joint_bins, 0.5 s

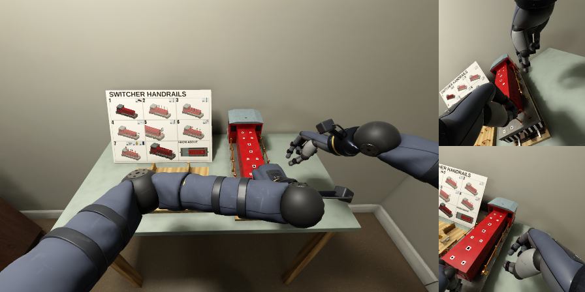R joints 71 71 -71 117 -111 50 -122, 534 -231 977, 5 42 -90, 100 0 5, 4, tips 15 32 125, 16 60 125, 6 43 74, -10 40 66, -21 39 59. L joints 70 -8 -85 101 19 -112 95, 451 -149 938, 25 0 -97, -97 -6 -25, 0, tips 14 -44 124, 17 -51 126, 7 -44 66, -10 -42 59, -21 -41 53. Torso joints 656. Base. Camera 133 -2 1377, 76 -2 -65, -2 -100 0

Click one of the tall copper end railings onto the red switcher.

128 128 128 129 128 129 128 12 128 128 128 128 128 128 128 128 128 128 128 128 128 128 128 138 128 125 130 139 128 135 0 128 128 128 128 128 128 128 128 127 128 127 127 128 128 128 127 128 128 128
